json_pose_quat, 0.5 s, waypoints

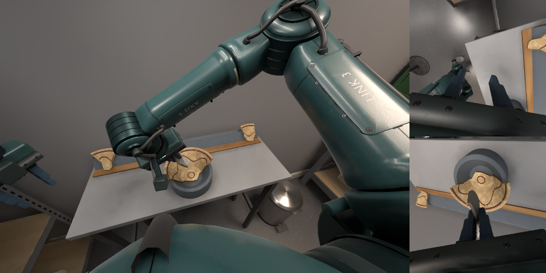R 400 -5 196, 41 -29 -86, -17 90 -39, 7. L 366 330 212, 0 -1 -100, 87 -49 0, 47. Base. Head -15 42. Camera 110 -22 531, 72 -19 -67, -26 -97 0
{"right": {"position": [0.400, -0.005, 0.196], "rotation": [0.190, -0.125, 0.957, -0.179], "gripper": 0.007}, "left": {"position": [0.366, 0.330, 0.212], "rotation": [0.003, 0.864, 0.503, -0.002], "gripper": 0.047}, "base": [0.000, 0.000, 0.000], "head": [-0.264, 0.734]}

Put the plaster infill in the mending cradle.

{"right": {"position": [0.362, 0.006, 0.143], "rotation": [0.146, -0.377, 0.871, -0.279], "gripper": 0.000}, "head": [-0.263, 0.732]}
